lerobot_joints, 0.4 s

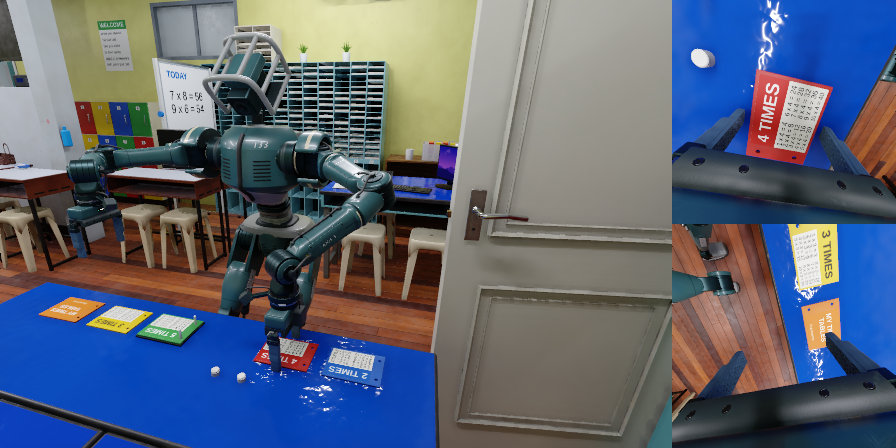R joints 82 62 -81 110 -93 93 -45, 427 -288 161, 0 0 -100, 100 5 0, 110. L joints 82 50 -107 85 87 -67 -51, 495 308 14, 0 0 -100, -100 -4 0, 104. Torso joints 351. Base. Camera 1062 596 540, -90 -28 -33, -30 95 1
{"right_j1.pos": 81.6, "right_j2.pos": 62.4, "right_j3.pos": -81.0, "right_j4.pos": 110.1, "right_j5.pos": -93.0, "right_j6.pos": 92.9, "right_j7.pos": -45.3, "right_grip.pos": 100, "left_j1.pos": 82.3, "left_j2.pos": 50.0, "left_j3.pos": -107.1, "left_j4.pos": 84.8, "left_j5.pos": 86.9, "left_j6.pos": -66.8, "left_j7.pos": -51.4, "left_grip.pos": 95, "t1.pos": 350.7, "forward.pos": 0.0, "left.pos": 0.0, "turn_left.pos": 0.0}

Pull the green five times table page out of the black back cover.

{"right_j1.pos": 81.6, "right_j2.pos": 62.4, "right_j3.pos": -81.0, "right_j4.pos": 110.1, "right_j5.pos": -93.0, "right_j6.pos": 92.9, "right_j7.pos": -45.3, "right_grip.pos": 100, "left_j1.pos": 83.2, "left_j2.pos": 50.6, "left_j3.pos": -106.7, "left_j4.pos": 86.0, "left_j5.pos": 87.0, "left_j6.pos": -67.9, "left_j7.pos": -50.9, "left_grip.pos": 95, "t1.pos": 350.7, "forward.pos": 0.0, "left.pos": 0.0, "turn_left.pos": 0.0}
